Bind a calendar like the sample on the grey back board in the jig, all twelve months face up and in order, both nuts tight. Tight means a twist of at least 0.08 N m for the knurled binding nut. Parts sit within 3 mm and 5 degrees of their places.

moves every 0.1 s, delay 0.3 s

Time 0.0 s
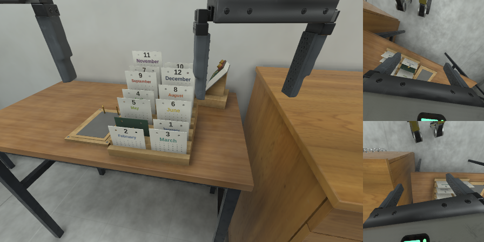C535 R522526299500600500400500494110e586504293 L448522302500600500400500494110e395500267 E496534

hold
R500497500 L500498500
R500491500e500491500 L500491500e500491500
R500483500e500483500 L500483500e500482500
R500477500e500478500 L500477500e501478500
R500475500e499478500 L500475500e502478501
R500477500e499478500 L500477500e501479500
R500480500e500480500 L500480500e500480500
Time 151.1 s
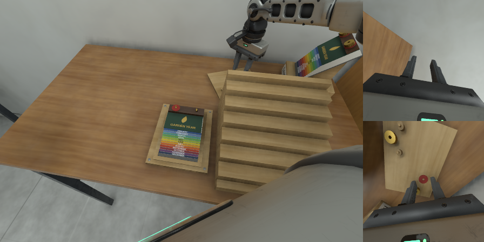C555 R558607382500600500433500575036e587530320 L385565328477523594495403522036e375520216 E477555

R499501500
R499503500
R499505500
R500505500
R500505500
R500506500
R499506500
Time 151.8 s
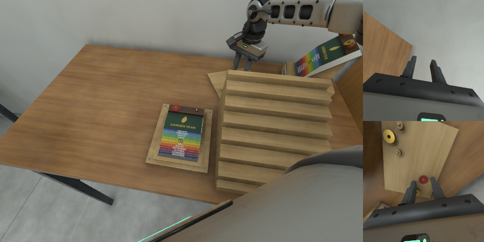C555 R558608382500600500433500575036e587530320 L385565328477523594495403522036e375520216 E477555

R499505500
R500504500
R500503500
R500500500
hold
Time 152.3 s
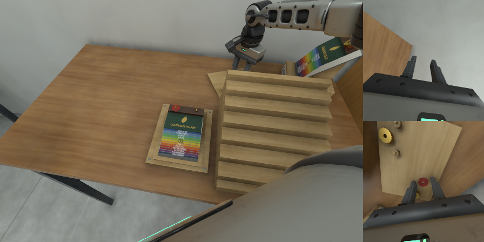C555 R558611382500600500433500575036e586532320 L385565328477523594495403522036e375520216 E477555

hold
hold
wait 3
R500500500500500500464
hold
hold
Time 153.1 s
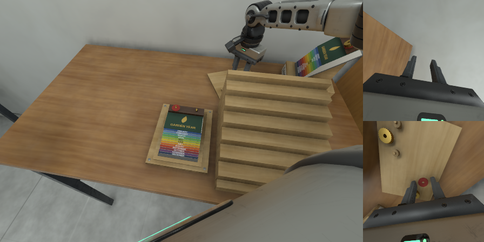C555 R558611382500600500433500575036e586532320 L385565328477523594495403522036e375520216 E477555

hold
hold
R500496500
R501491499
R500488499
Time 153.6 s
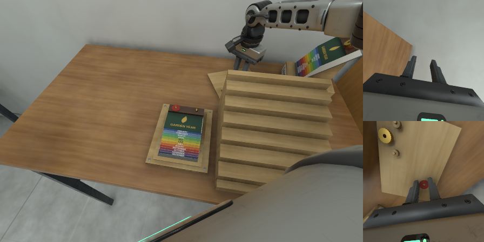C555 R558611382500600500433500575023e586532320 L385565328477523594495403522036e375520216 E477555

R500490500
R500494500
hold
hold
hold
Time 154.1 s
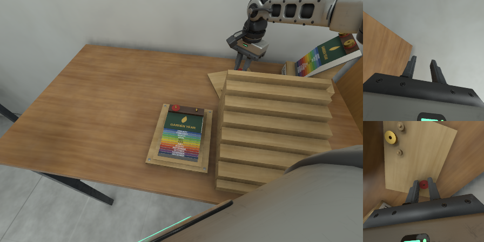C555 R558606382500600500433500575023e587530319 L385565328477523594495403522036e375520216 E477555

R496495500500499500500
R491488499500498500500
R480477496500495500500
R469470493500492500500
R459474488500489500500
R453483482500486500500
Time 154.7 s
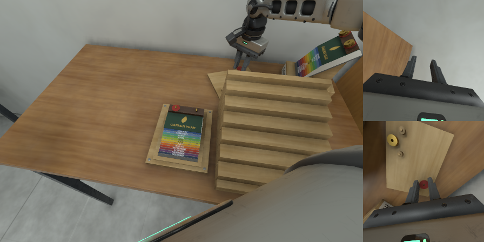C555 R556603382500600500432500574023e587529319 L385565328477523594495403522036e375520216 E477555

R448491477500484500500
R448497473499483500500e484494506
R454500466499483500500e487495505
R462501458500483500500e494496502
R472501450500483501500e502497499
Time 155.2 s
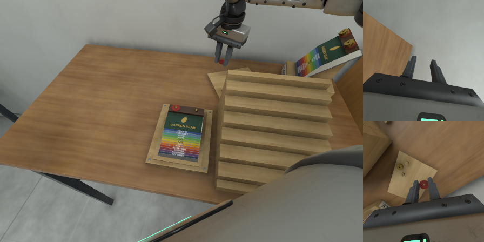C555 R533592374500600501417500556023e582524322 L385565328476523594495403522036e375520216 E477555

R480500445499483501500e504496498
R485501446499485500500
R490503450499488500500
R496505458499493500500
R501505467499497500500
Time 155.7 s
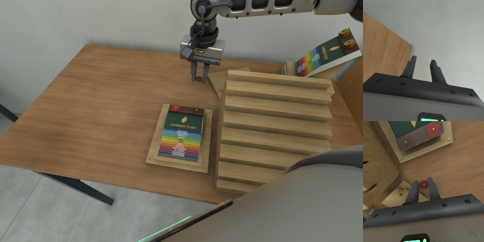C555 R514592349500600501403500526023e580521323 L385565328477523595495403522036e375520216 E477555

R503505478
R503504487
R502505494
R500507499
R500505500
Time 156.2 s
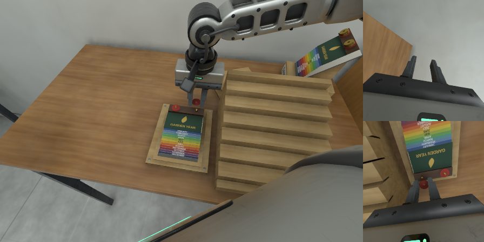C555 R512594328500600500401500514023e582522322 L385565328477523595495403522036e375520216 E477555

R500502500
hold
hold
hold
R500502500
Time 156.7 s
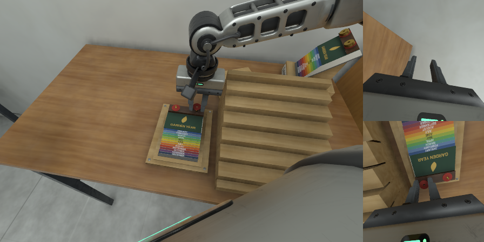C555 R512596327500600500401500514023e582523322 L385565328477523594495403522036e375520216 E477555

R500504501
R500506501
R500506500
R500506500
R500500500
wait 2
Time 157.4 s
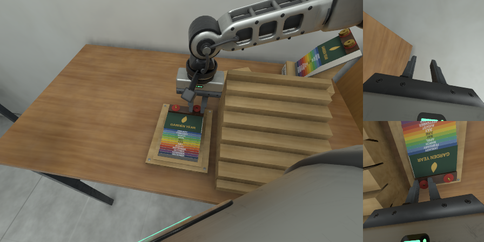C555 R512599327500600500401500514023e582524322 L385565328477523594495403522036e375520216 E477555

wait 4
R500499500
hold
R500501500
R500504500
R500505500
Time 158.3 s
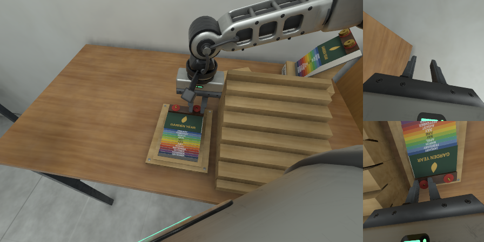C555 R512598327500600500401500514023e582524322 L385565328477523594495403522036e375520216 E477555

R500505500
R500505500
R500505500
R500500500
hold
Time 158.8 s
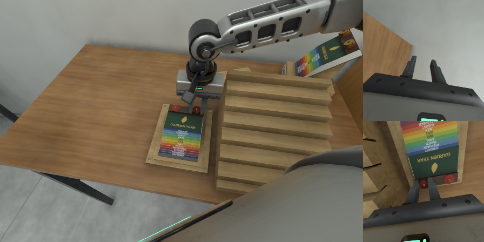C555 R512600327500600500401500514023e581525322 L385565328477523594495403522036e375520216 E477555

hold
hold
hold
hold
R500500500500500500515
R500500500500500500509
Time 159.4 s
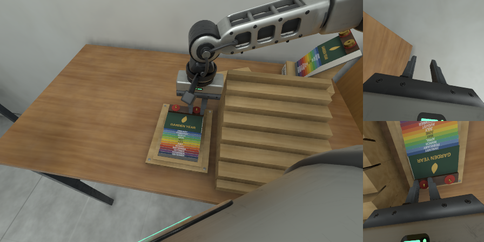C555 R512600327500600500401500514023e581525322 L385565328477523594495403522036e375520216 E477555

hold
hold
hold
R500500500500500500504
hold
hold
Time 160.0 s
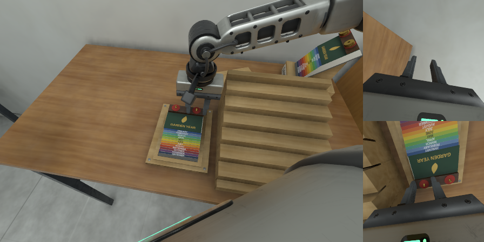C555 R512600327500600500401500514038e581525322 L385565328477523594495403522036e375520216 E477555

R500499500
R500494500
R500488503
R501479513
R502473525500500500503
R506475538
R512482550500501500496
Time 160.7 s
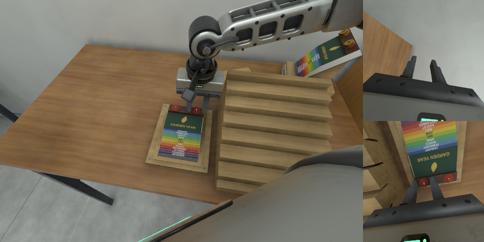C555 R512598327500600500401500514032e582524322 L385565328477523594495403522036e375520216 E477555

R520490556
R526496556501501500500
R530500554501502500500e500501500
R534501549
R542500541
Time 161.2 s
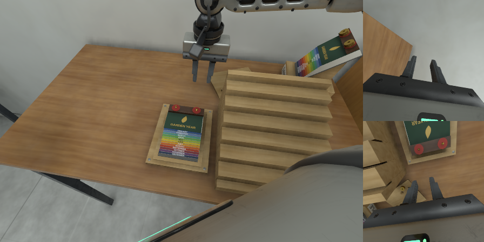C555 R518587350500600499401500515030e583521321 L385565328477523594495403522036e375520216 E477555

R551501533501501500500
R555501527
R554503524500501499500
R546509518500501499500
R536516511
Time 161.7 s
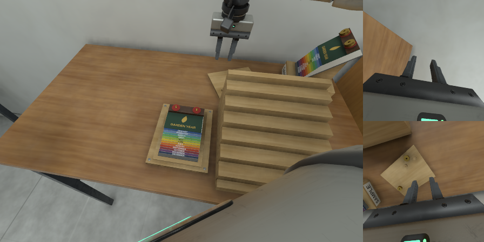C555 R540586374499600500401499517030e586522320 L385565328477523594495403522036e375520216 E477555

R526523504e506505496
R519528500
R515528499
R513526498
R510519499
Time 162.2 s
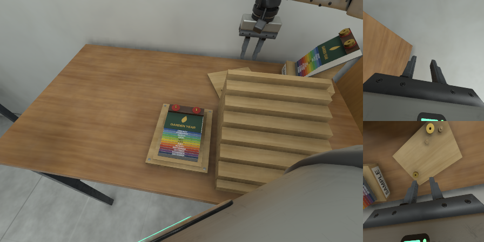C555 R562593382500600500402500518030e591526317 L385565328477523594495403522036e375520216 E477555

R506511499
R502505500
hold
hold
hold
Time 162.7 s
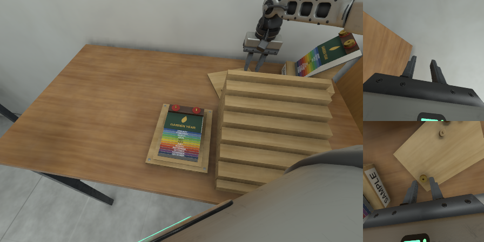C555 R569605382500600500402500518030e592530316 L385565328477523594495403522036e375520216 E477555

R499505499
R499511499
R500512499
R500509500
hold
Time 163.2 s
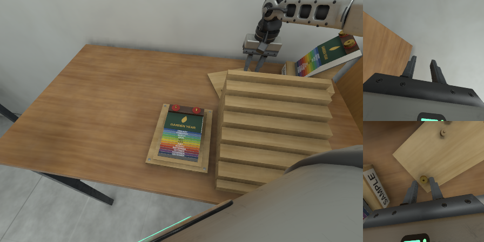C555 R569607382500600500402500518030e592531317 L385565328477523594495403522036e375520216 E477555

hold
R500500500500501500470
hold
hold
hold
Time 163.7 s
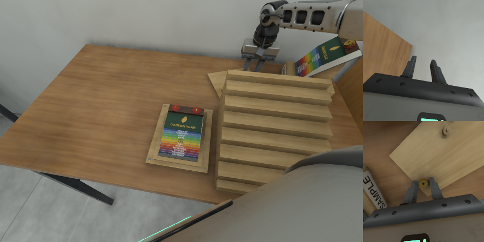C555 R569610382500600500402500518030e591532317 L385565328477523594495403522036e375520216 E477555

R500499500
R500495500
R500490500
R500488500
R499488500
R499493501
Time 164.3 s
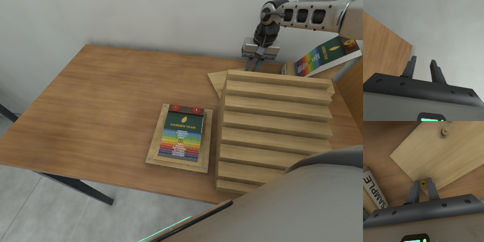C555 R569609382500600500402500519020e591532317 L385565328477523594495403522036e375520216 E477555

hold
R500500500
hold
R500499500
R498494498500499500500
R494486495500497500500
